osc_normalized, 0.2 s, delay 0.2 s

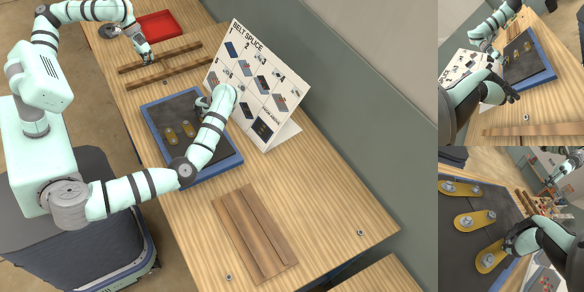R 586 15 908, -1 3 -100, -38 93 3, 8, tips 13 30 104, 18 49 104, 3 53 105. L 470 271 1004, -1 1 -100, -42 91 1, 0, tips 10 -51 98, 17 -35 102, 3 -38 102. Base. Camera 290 -717 1887, 25 50 -83, 90 -44 0

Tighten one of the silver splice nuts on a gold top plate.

[-0.002, 0.000, 0.000, 0.001, -0.001, -0.085, 1.00, 0.002, 0.009, -0.006, -0.001, -0.007, -0.003, 0.004, -0.011, -0.006, 0.000, 0.000, 0.000, 0.000, 0.000, 0.000, 1.00, 0.000, 0.000, 0.000, 0.000, 0.000, 0.000, 0.000, 0.000, 0.000, 0.000, 0.000, 0.000]
